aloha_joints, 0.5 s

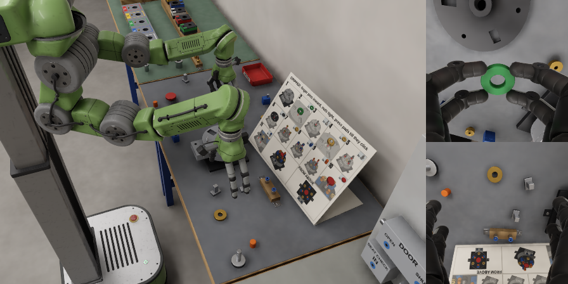R joints 31 -22 93 46 111 158 -13, 424 -399 188, 0 0 -100, -7 100 0, 126, tips 18 -74 147, 18 74 147, -18 74 147, -18 -74 147. L joints -15 19 45 37 135 126 -95, 594 62 86, 1 0 -100, 41 -91 0, 23, tips 19 20 130, 18 -18 131, -18 -18 131, -18 19 131. Torso joints 788. Base. Camera 135 -1057 1012, 25 67 -70, 94 -35 -1
[-0.260, 0.324, 0.792, 0.654, 2.363, 2.196, -1.663, 0.18, 0.019, 0.020, 0.130, 0.018, -0.018, 0.131, -0.018, -0.018, 0.131, -0.018, 0.019, 0.131, 0.533, -0.389, 1.617, 0.808, 1.942, 2.759, -0.233, 1.00, 0.018, -0.074, 0.147, 0.018, 0.074, 0.147, -0.018, 0.074, 0.147, -0.018, -0.074, 0.147, 0.788, 0.000, 0.000, 0.000]

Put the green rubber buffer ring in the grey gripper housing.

[-0.482, 0.362, 0.799, 0.665, 2.310, 2.289, -1.450, 0.06, 0.018, 0.019, 0.130, 0.018, -0.013, 0.128, -0.018, -0.012, 0.128, -0.018, 0.012, 0.128, 0.533, -0.389, 1.616, 0.809, 1.942, 2.759, -0.233, 1.00, 0.018, -0.074, 0.147, 0.018, 0.074, 0.147, -0.018, 0.074, 0.147, -0.018, -0.074, 0.147, 0.788, 0.000, 0.000, 0.000]
